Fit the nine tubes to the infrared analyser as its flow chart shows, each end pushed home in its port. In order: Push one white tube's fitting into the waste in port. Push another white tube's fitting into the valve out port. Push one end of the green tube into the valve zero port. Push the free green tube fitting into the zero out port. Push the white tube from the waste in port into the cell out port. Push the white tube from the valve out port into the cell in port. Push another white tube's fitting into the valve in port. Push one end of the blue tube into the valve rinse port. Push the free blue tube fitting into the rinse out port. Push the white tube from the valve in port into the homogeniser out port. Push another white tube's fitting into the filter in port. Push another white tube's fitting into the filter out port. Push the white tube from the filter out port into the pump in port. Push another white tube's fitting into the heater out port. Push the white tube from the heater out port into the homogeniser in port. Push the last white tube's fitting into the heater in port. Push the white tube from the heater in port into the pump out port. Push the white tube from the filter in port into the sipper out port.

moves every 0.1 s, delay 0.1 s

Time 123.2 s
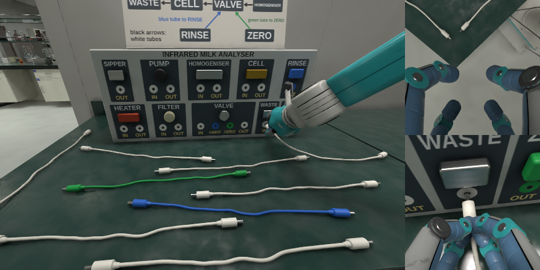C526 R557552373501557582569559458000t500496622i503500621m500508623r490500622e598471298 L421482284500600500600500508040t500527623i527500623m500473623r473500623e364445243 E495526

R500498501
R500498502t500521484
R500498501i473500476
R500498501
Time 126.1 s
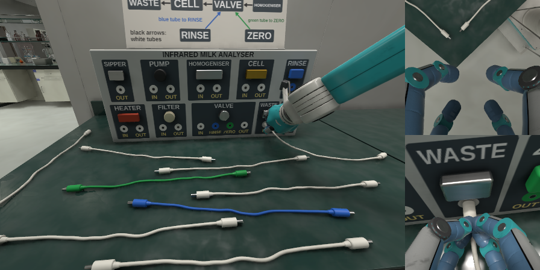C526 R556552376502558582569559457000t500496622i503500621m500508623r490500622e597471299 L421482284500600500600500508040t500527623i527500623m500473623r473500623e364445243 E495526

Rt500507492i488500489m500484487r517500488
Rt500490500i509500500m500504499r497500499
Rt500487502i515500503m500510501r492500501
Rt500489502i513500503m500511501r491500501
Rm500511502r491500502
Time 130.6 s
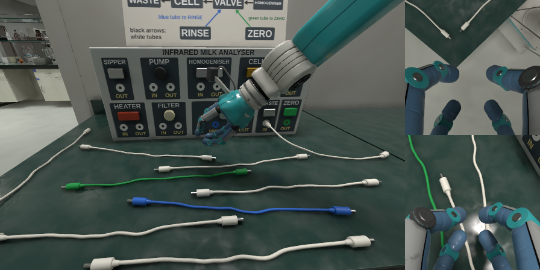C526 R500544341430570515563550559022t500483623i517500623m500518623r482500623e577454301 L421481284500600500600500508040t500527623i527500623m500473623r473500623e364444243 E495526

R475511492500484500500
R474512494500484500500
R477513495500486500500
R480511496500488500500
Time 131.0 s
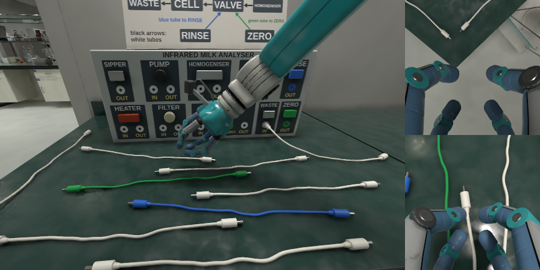C526 R489550337429570498547550572022t500483623i517500623m500518623r482500623e562459302 L421482284500600500600500508040t500527623i527500623m500473623r473500623e364445243 E495526

R485509497500491500500
R489505498500494500500
R495502498
R499499499
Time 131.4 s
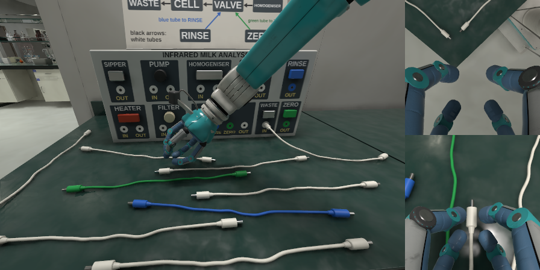C526 R482554336430570487536550578022t500483623i517500623m500518623r482500623e553466302 L421482284500600500600500508040t500527623i527500623m500473623r473500623e364444243 E495526

hold
hold
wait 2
R500499499
R499501499
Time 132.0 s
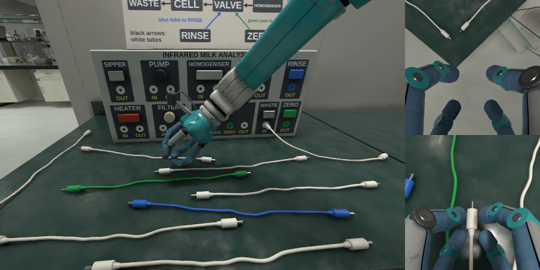C526 R481554336430570487536550578022t500483623i517500623m500518623r482500623e553467302 L421482284500600500600500508040t500527623i527500623m500473623r473500623e364445243 E495526

R499503498501501500500
R500504498
R500504499500501500500
R499504499500501500500
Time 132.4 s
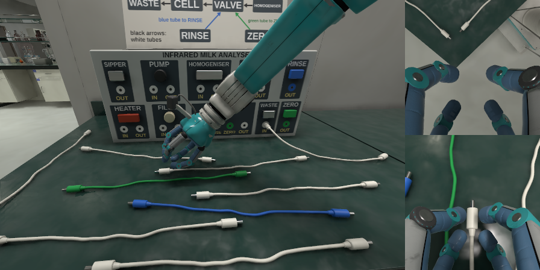C526 R481557336430570488537550578022t500483623i517500623m500518623r482500623e553468302 L421482284500600500600500508040t500527623i527500623m500473623r473500623e364445243 E495526

R499503499501502500500
R500503499
R500504499
R500504499
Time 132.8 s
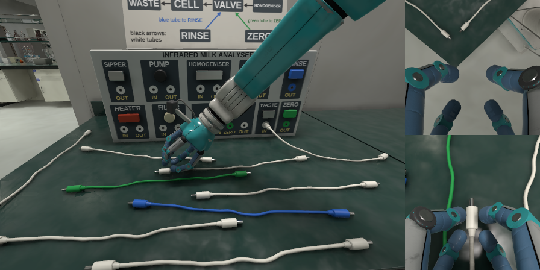C526 R481559335430571490539549578022t500483623i517500623m500518623r482500623e553470302 L421482284500600500600500508040t500527623i527500623m500473623r473500623e364445243 E495526

R500504499
R501503499
R501502499
R500501500
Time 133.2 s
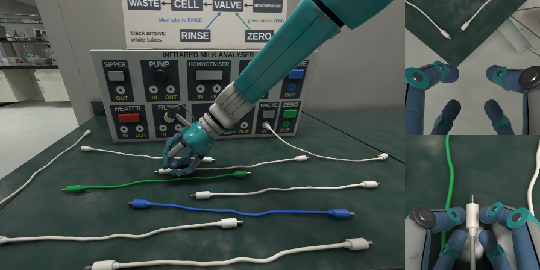C526 R481561335430571490539549578022t500483623i517500623m500518623r482500623e553472302 L421482284500600500600500508040t500527623i527500623m500473623r473500623e364445243 E495526

R500502499
R500502499
R500501500
R500502499r499500500
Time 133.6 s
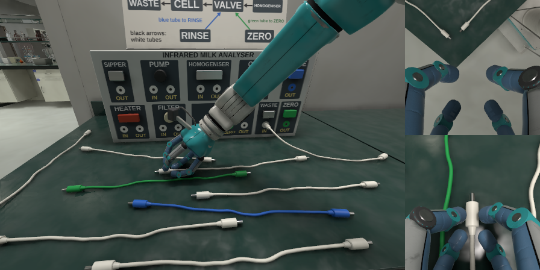C526 R481563336430571490539549578021t500483623i517500623m500517623r483500623e552473302 L421482284500600500600500508040t500527623i527500623m500473623r473500623e364445243 E495526

R500498499
R500498499m500502501r497500501
hold
hold
hold
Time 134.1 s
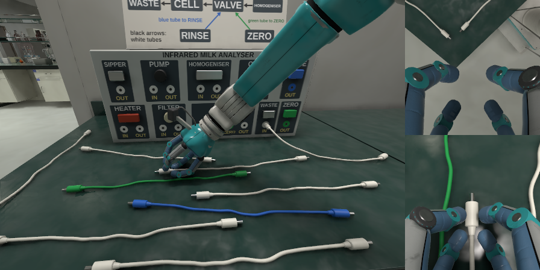C526 R481563336430571490539549578021t500483623i517500623m500517623r483500623e552473302 L421482284500600500600500508040t500527623i527500623m500473623r473500623e364445243 E495526

hold
Rt500504500i495500500m500496500r503500500
Rr504500500
Rt500505500i495500500m500495500
Rt500505500i495500500m500495500r504500500
Rt500505500i495500500m500495500r504500500
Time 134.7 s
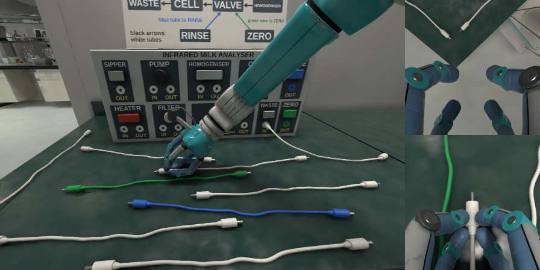C526 R481563336430571490539549578012t500487623i513500623m500513623r487500623e552473302 L421482284500600500600500508040t500527623i527500623m500473623r473500623e364444243 E495526

Rt500505500i495500500m500495500r505500500
Rt500505500i494500500m500500499r499500500
Rt500505500i494500499r499500499
Rt500502500i493500501
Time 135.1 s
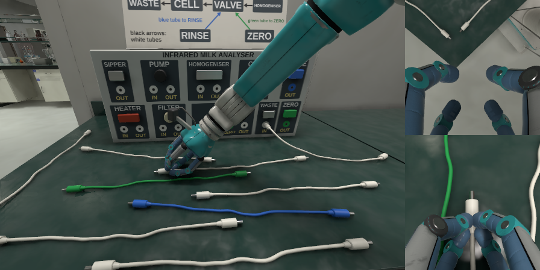C526 R481563336430571490539549578006t500493624i508500624m500512623r487500624e552473302 L421482284500600500600500508040t500527623i527500623m500473623r473500623e364444243 E495526

R500500499t500503498i492500498m500494498r506500498
Rt500507496i489500493m500489496r511500496
hold
hold
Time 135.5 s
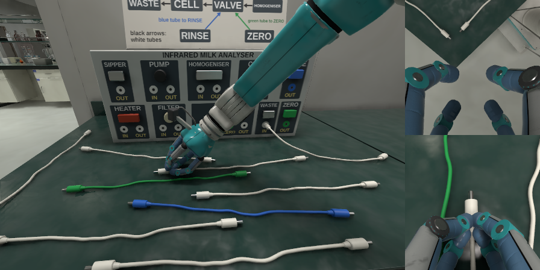C526 R481563336430570490539549578002t500494623i506500624m500509623r489500623e552473302 L421482284500600500600500508040t500527623i527500623m500473623r473500623e364445243 E495526

hold
R500501499m500492496
hold
hold
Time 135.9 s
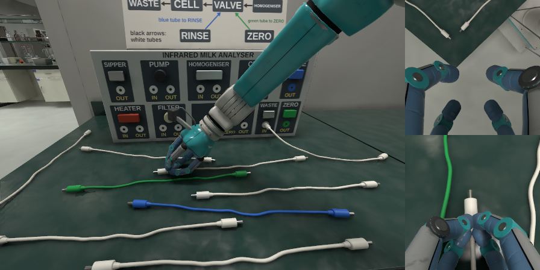C526 R481563336430570490539549578001t500494623i507500624m500509623r489500623e552474302 L421482284500600500600500508040t500527623i527500623m500473623r473500623e364445243 E495526

hold
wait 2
R500495499
R500491499
R500486499
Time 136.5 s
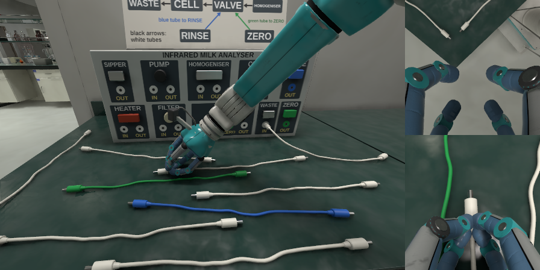C526 R481562336430570490539549578001t500494623i507500624m500509623r489500623e552473302 L421482284500600500600500508040t500527623i527500623m500473623r473500623e364445243 E495526

R501482499500501500500
R504481500499502501500
R507482501499503501500
R510483502499504501500
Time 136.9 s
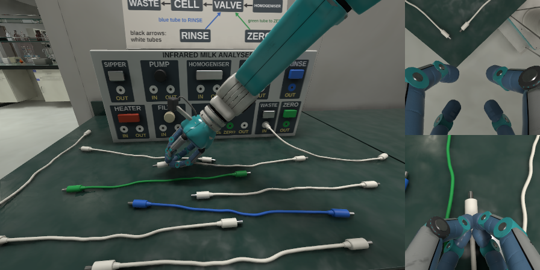C526 R482556336429570491540550577001t500494623i506500624m500509623r489500623e554467302 L421482284500600500600500508040t500527623i527500623m500473623r473500623e364444243 E495526

R512484503500504501500
R514486504500503501500
R515488503499502501500
R512491502499502501500
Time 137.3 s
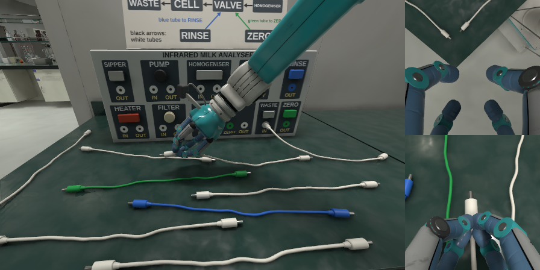C526 R487550337428569494543551575001t500494623i506500624m500509623r489500623e560461302 L421482284500600500600500508040t500527623i527500623m500473623r473500623e364445243 E495526

R509494501
R505496501500501500500
hold
hold
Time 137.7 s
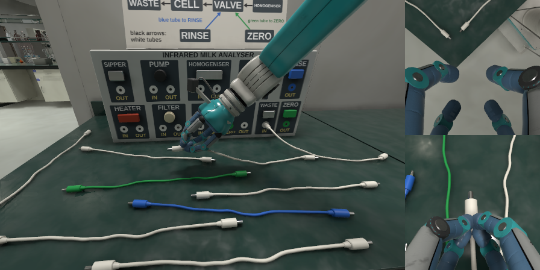C526 R491548338427568496544552573001t500494623i506500624m500509623r489500623e563459302 L421482284500600500600500508040t500527623i527500623m500473623r473500623e364445243 E495526

R505496501500503500500
R510493502500507501500
R516490505501511501500
R519489506501514501500
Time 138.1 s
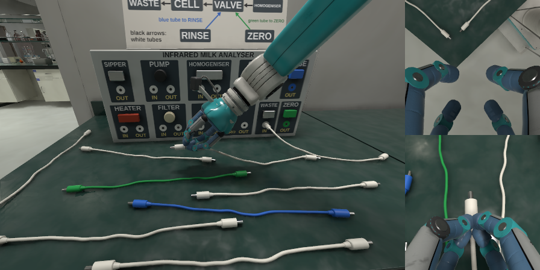C526 R493547339427568499548552571001t500494623i506500624m500509623r489500623e566457302 L421482284500600500600500508040t500527623i527500623m500473623r473500623e364444243 E495526

R520490506501515501500
R520491507501515500500
R520491507500515500500
R519492507500516501500
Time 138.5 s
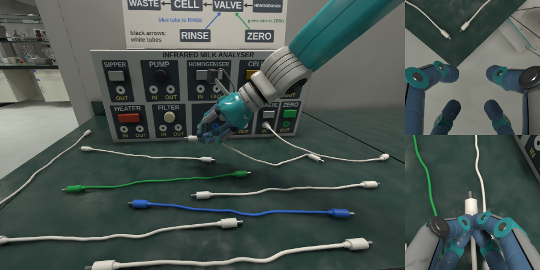C526 R502543343428567517562552559001t500494623i506500624m500509623r489500623e579454301 L421482284500600500600500508040t500527623i527500623m500473623r473500623e364444243 E495526

R519494507500516501500
R519495506501515501500
R518495506501515501500
R517496507501515501500
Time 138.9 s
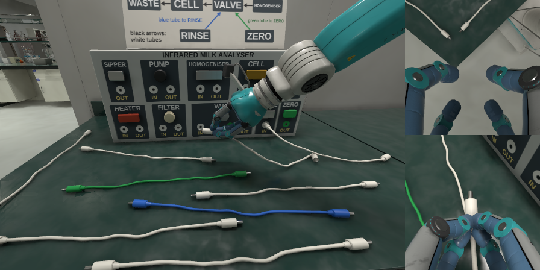C526 R511541347434566535575553541001t500494623i506500624m500509623r489500623e598463298 L421482284500600500600500508040t500527623i527500623m500473623r473500623e364444243 E495526

R516498508501515501500e523523492
R517499508500515501500
R516500508500516500500
R516501508501516500500
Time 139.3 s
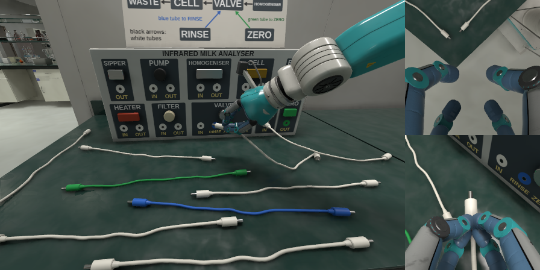C526 R518540351442565548581553525001t500494623i506500624m500509623r490500623e605469295 L421481284500600500600500508040t500527623i527500623m500473623r473500623e364444243 E495526

R517503508501515500500t500507496i489500494m500491495r510500495 L500499499
R517503508501515501500i488500493m500490495r511500495
R515504508501516501500t500508495i486500492m500489494r512500493
R515505508501516500500t500509495i485500491m500487493r513500493
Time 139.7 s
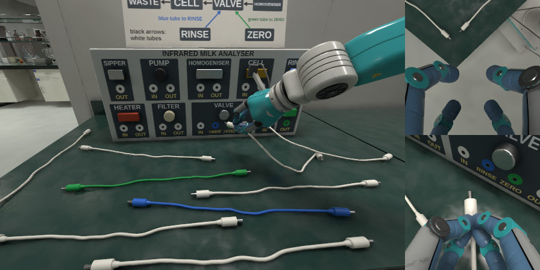C526 R526542355455565561584553506001t500494623i506500624m500509623r490500623e610477293 L421481284500600500600500508040t500527623i527500623m500473623r473500623e364444243 E495526

R514506508501515500500t500510494i484500490m500486492r514500492
R513507508500515500500t500507496i488500493m500491495r510500495
R512507508500515500500t500506497i489500494r509500496
R512507508501515500500i488500493m500490495r510500495
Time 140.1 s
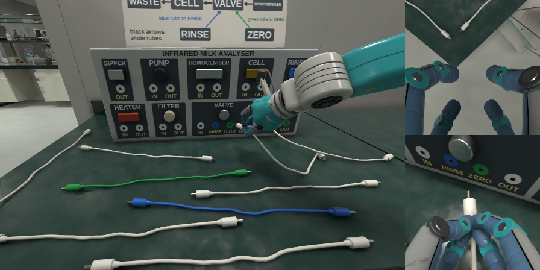C526 R533545359470564571583554486000t500495623i506500624m500508623r490500623e609484292 L421481284500600500600500508040t500527623i527500623m500473623r473500623e364444243 E495526

R511508508501516500500t500507496i487500492m500490494r511500494e490511502
R509508509500515500500t500509495i486500491m500488493r513500493
R505506511500513500500t500510494i484500490m500487492r514500492
R502505514501510500500i483500490m500486492r515500492
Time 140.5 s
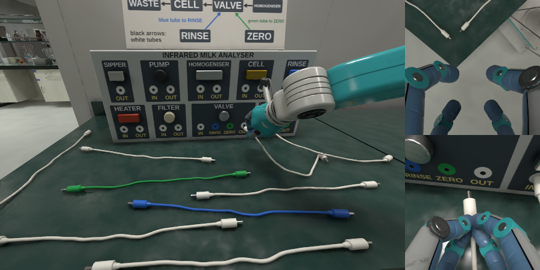C526 R538551364489564576577554466000t500495623i506500624m500508623r490500623e604491294 L421482284500600500600500508040t500527623i527500623m500473623r473500623e364445243 E495526

R500502515501507500500t500511493i482500488m500485490r516500490
R499501511500505500500i482500489m500485491r516500491
R498499506t500506497i489500494m500491495r509500495
Rm500492496
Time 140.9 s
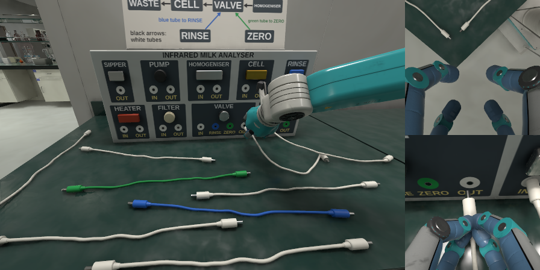C526 R538552369497564577573554458000t500495623i506500624m500508623r491500623e599493295 L421482284500600500600500508040t500527623i527500623m500473623r473500623e364445243 E495526

R500498499t500505497i490500494r508500496
Rt500506496i489500493r509500495
Rt500506497i489500494m500492496r508500496
hold
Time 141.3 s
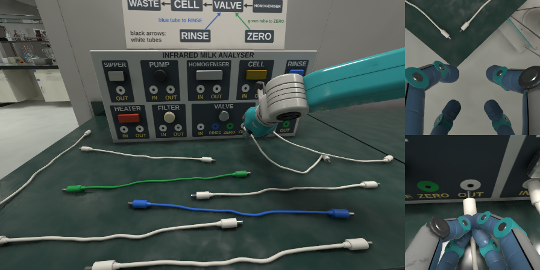C526 R538552370497564577573554459000t500494623i507500624m500508623r490500623e599493295 L421482284500600500600500508040t500527623i527500623m500473623r473500623e364445243 E495526

hold
hold
Ri489500494
R500498501500502500500
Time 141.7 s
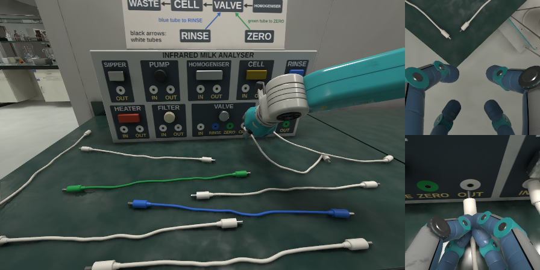C526 R538553369497564577573554459000t500494623i507500624m500508623r490500623e599493295 L421482284500600500600500508040t500527623i527500623m500473623r473500623e364445243 E495526

R500497502500504500500
R499497502500504500500
R499497502500503500500
R500497502
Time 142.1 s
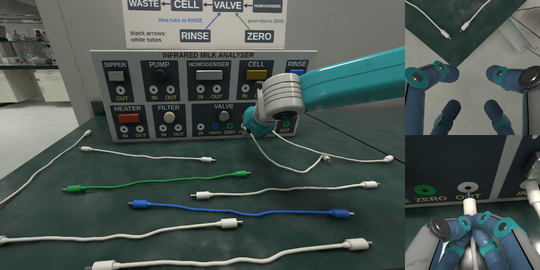C526 R538552370500564577571554455000t500494623i507500624m500508623r490500623e597493296 L421482284500600500600500508040t500527623i527500623m500473623r473500623e364445243 E495526

R500497501
R500497501
R500498501
R499498501
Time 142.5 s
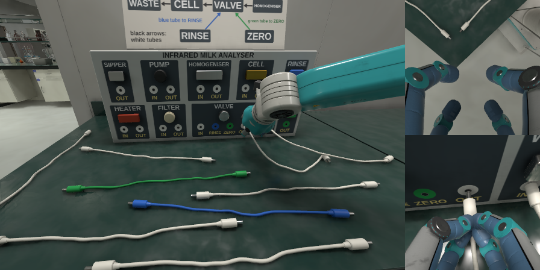C526 R538552371501564577571554454000t500494623i507500624m500508623r490500623e597493296 L421482284500600500600500508040t500527623i527500623m500473623r473500623e364445243 E495526

R499498501
R500498501
R500498502
R500498503
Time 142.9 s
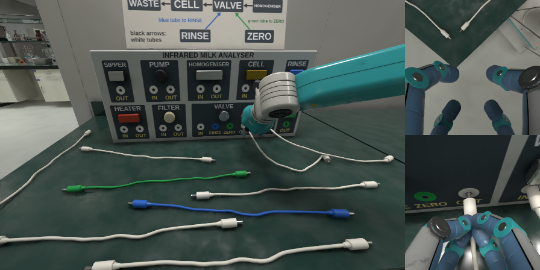C526 R538552372501564577571554454000t500494623i507500624m500508623r490500623e596493296 L421482284500600500600500508040t500527623i527500623m500473623r473500623e364445243 E495526

R500498503
R500498502
R500498502
R500498502
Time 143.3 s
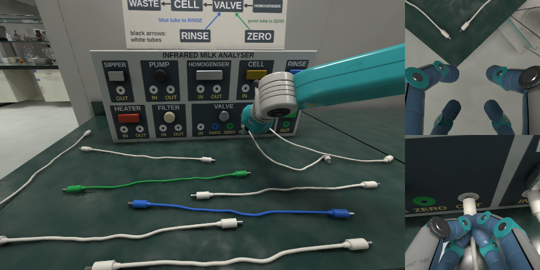C526 R538552374501564577571554454000t500494623i507500624m500508623r490500623e595493296 L421482284500600500600500508040t500527623i527500623m500473623r473500623e364445243 E495526

R500498502
R500498503
R500498503
Rt500507496i488500493m500491495r510500495
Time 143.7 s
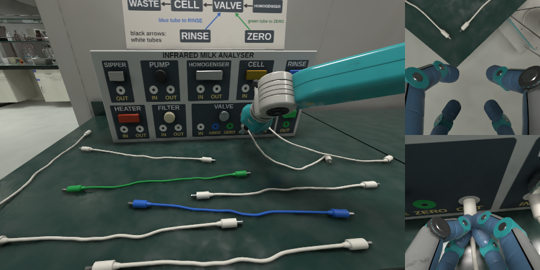C526 R538552375501564577571554454000t500495623i507500624m500508623r490500623e595493297 L421482284500600500600500508040t500527623i527500623m500473623r473500623e364445243 E495526

Ri487500492m500489494r511500494
Rt500508495i485500491m500488493r512500493
Rt500509494i484500490m500487492r514500492
R500499500500500500500t500510494i483500490m500486492r515500492
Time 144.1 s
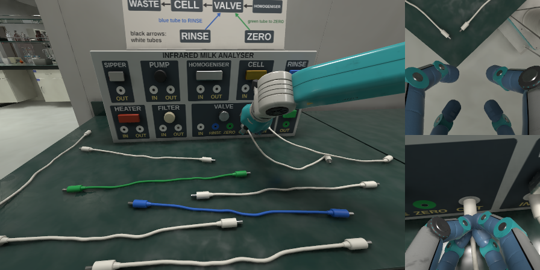C526 R538552375501564577571554454000t500495623i506500624m500508623r490500623e594493297 L421482284500600500600500508040t500527623i527500623m500473623r473500623e364445243 E495526

Rt500511494i482500489m500484491r516500491
Ri481500488m500483490r517500490
Rt500512493i480500487m500482489r518500489
R500499500t500513492i478500486m500481488r519500488
Rt500514491i477500484m500480487r520500487
Rt500514490i476500483m500479486r521500486
Rt500515490i475500482m500478485r523500485
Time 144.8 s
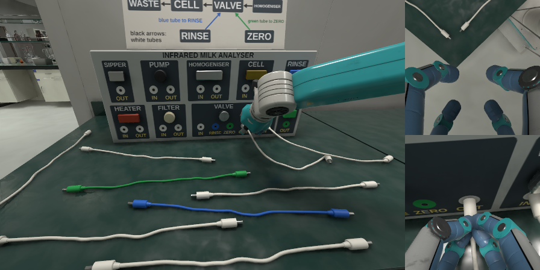C526 R538552374501564577571554454000t500496623i506500624m500508623r491500623e595493297 L421482284500600500600500508040t500527623i527500623m500473623r473500623e364445243 E495526

Rt500516489i474500481m500477484r524500484
Rt500513491i478500484m500480486r520500486
Rt500502497i492500493m500492494r509500494
Rt500490500i507500498m500505499r496500499
Rt500487501i512500500m500510501r492500501
Rm500511501r491500501
Ri507500501m500510502r492500501
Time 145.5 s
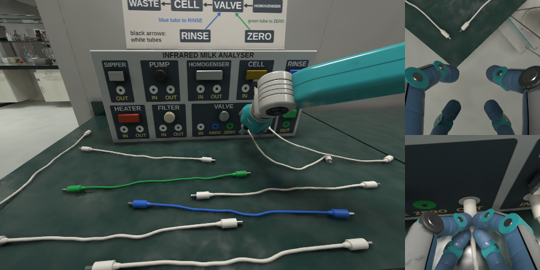C526 R538552375501564577571554454014t500486623i513500622m500513622r486500622e595493297 L421482284500600500600500508040t500527623i527500623m500473623r473500623e364445243 E495526

Rm500504501r497500500
Rm500500501
Rm500499500r501500500
hold
R500496499
R501492499m500499500
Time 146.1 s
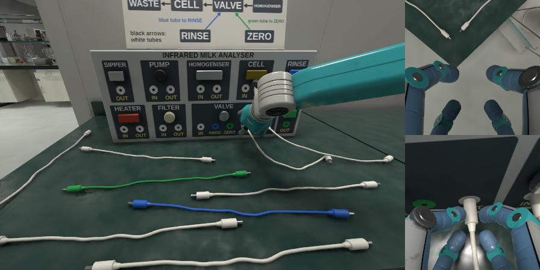C526 R538552374501564577571554454023t500482623i518500623m500518623r482500623e595493297 L421482284500600500600500508040t500527623i527500623m500473623r473500623e364445243 E495526

R501489497501501500500
R501489495
R501489493
R501489493
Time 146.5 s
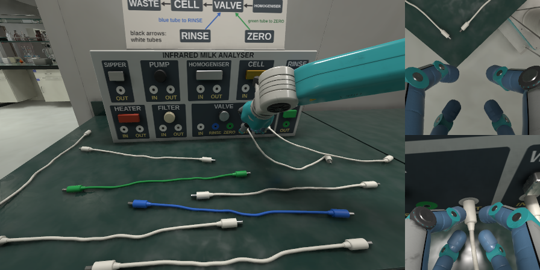C526 R538549373501564577570554454022t500482623i518500623m500518623r482500623e596492297 L421482284500600500600500508040t500527623i527500623m500473623r473500623e364445243 E495526

R500491494
R500495497
hold
hold
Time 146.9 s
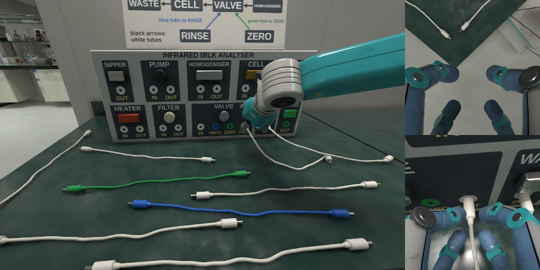C526 R538547371502564577570554454022t500482623i518500623m500518623r482500623e598491296 L421482284500600500600500508040t500527623i527500623m500473623r473500623e364445243 E495526

R500498498
R496495492500503500500
R492492486499507500500
R487489478499511500500
